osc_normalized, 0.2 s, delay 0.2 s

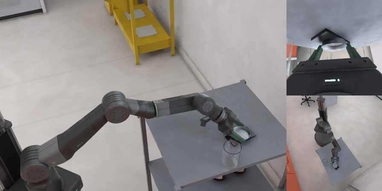R 798 509 28, 70 23 -68, -31 95 0, 79. Camera 966 -548 1161, -39 64 -66, 88 46 -8

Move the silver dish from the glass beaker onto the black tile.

[0.000, 0.000, 0.000, 0.000, 0.000, 0.000, -0.84]
